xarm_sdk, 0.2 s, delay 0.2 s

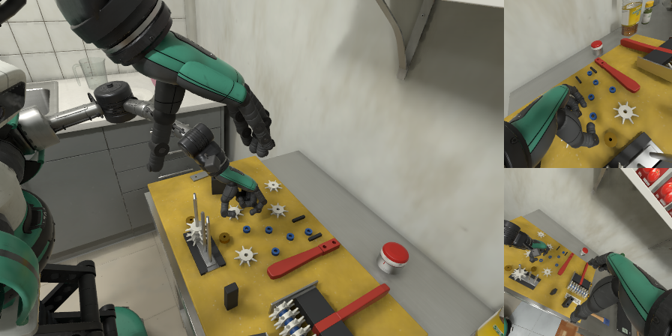R 395 -303 434, 0 0 -100, 100 0 0, 96, tips 15 -12 123, 21 106 124, 4 106 125, -13 107 122, -28 104 102. L 538 -144 105, -13 -30 -95, -97 23 6, 20, tips 17 -22 107, 17 -71 108, 7 -43 74, -10 -40 66, -21 -39 59. Base. Camera 299 -564 613, 42 69 -59, 87 -49 6
right.set_servo_cartesian([394.6, -302.6, 434.3, -180.0, 0.0, 89.9])
right.set_gripper_position(850)
right.move_thumb(14.9, -12.0, 123.1)
right.move_index(21.1, 105.6, 124.2)
right.move_middle(3.9, 106.2, 125.3)
right.move_ring(-12.6, 106.7, 121.6)
right.move_little(-28.2, 104.4, 102.2)
left.set_servo_cartesian([538.0, -144.3, 105.3, 176.3, -18.5, -101.9])
left.set_gripper_position(178)
left.move_thumb(16.9, -22.3, 106.8)
left.move_index(16.6, -71.5, 107.8)
left.move_middle(6.6, -43.3, 73.7)
left.move_ring(-9.7, -40.5, 66.0)
left.move_little(-21.2, -39.4, 59.1)
base.move(0.0, 0.0, 0.0)

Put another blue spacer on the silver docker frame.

right.set_servo_cartesian([394.5, -302.3, 434.3, -180.0, 0.0, 89.9])
left.set_servo_cartesian([583.0, -165.1, 84.7, 179.9, -21.8, -90.8])
left.set_gripper_position(154)
left.move_thumb(16.4, -24.0, 106.3)
left.move_index(17.3, -66.7, 107.3)
left.move_middle(6.6, -43.9, 73.0)
left.move_ring(-9.7, -40.6, 66.2)
left.move_little(-20.9, -39.4, 59.1)
